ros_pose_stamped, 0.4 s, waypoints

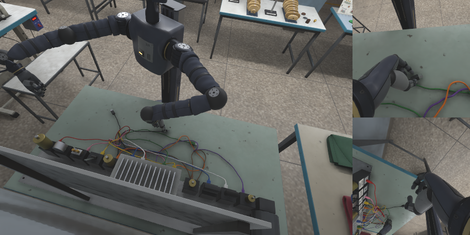R 656 -242 154, -24 91 -34, 9 -33 -94, 10, tips 18 29 107, 18 65 108, 6 43 74, -10 41 66, -22 40 59. L 321 331 22, -4 47 -88, 59 72 36, 8, tips 15 -30 125, 16 -62 126, 7 -43 74, -10 -40 66, -21 -39 60. Base. Camera 684 677 862, -46 -34 -82, -65 76 5
right_pose: {position: {x: 0.6561, y: -0.2423, z: 0.1538}, orientation: {x: -0.812, y: -0.105, z: 0.072, w: 0.570}}
right_gripper: {position: 0.0105}
right_thumb: {thumb_x: 0.0177, thumb_y: 0.0286, thumb_z: 0.1066}
right_index: {index_x: 0.0179, index_y: 0.0650, index_z: 0.1079}
right_middle: {middle_x: 0.0060, middle_y: 0.0432, middle_z: 0.0742}
right_ring: {ring_x: -0.0101, ring_y: 0.0405, ring_z: 0.0658}
right_little: {little_x: -0.0217, little_y: 0.0396, little_z: 0.0594}
left_pose: {position: {x: 0.3207, y: 0.3310, z: 0.0217}, orientation: {x: -0.296, y: -0.924, z: -0.225, w: 0.092}}
left_gripper: {position: 0.0075}
left_thumb: {thumb_x: 0.0149, thumb_y: -0.0303, thumb_z: 0.1247}
left_index: {index_x: 0.0156, index_y: -0.0623, index_z: 0.1256}
left_middle: {middle_x: 0.0065, middle_y: -0.0434, middle_z: 0.0739}
left_ring: {ring_x: -0.0097, ring_y: -0.0405, ring_z: 0.0658}
left_little: {little_x: -0.0211, little_y: -0.0394, little_z: 0.0595}
base: {forward: 0.0000, left: 0.0000, turn_left: 0.000}

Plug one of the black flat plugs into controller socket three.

right_pose: {position: {x: 0.6562, y: -0.2420, z: 0.1537}, orientation: {x: -0.812, y: -0.105, z: 0.072, w: 0.570}}
right_thumb: {thumb_x: 0.0174, thumb_y: 0.0283, thumb_z: 0.1061}
right_index: {index_x: 0.0179, index_y: 0.0656, index_z: 0.1079}
right_middle: {middle_x: 0.0059, middle_y: 0.0435, middle_z: 0.0739}
right_ring: {ring_x: -0.0100, ring_y: 0.0405, ring_z: 0.0659}
right_little: {little_x: -0.0216, little_y: 0.0396, little_z: 0.0595}
left_pose: {position: {x: 0.3232, y: 0.3336, z: 0.0200}, orientation: {x: -0.296, y: -0.924, z: -0.224, w: 0.093}}
left_gripper: {position: 0.0071}
left_thumb: {thumb_x: 0.0140, thumb_y: -0.0311, thumb_z: 0.1246}
left_index: {index_x: 0.0155, index_y: -0.0634, index_z: 0.1257}
left_middle: {middle_x: 0.0065, middle_y: -0.0434, middle_z: 0.0737}
left_ring: {ring_x: -0.0097, ring_y: -0.0405, ring_z: 0.0659}
left_little: {little_x: -0.0210, little_y: -0.0394, little_z: 0.0596}
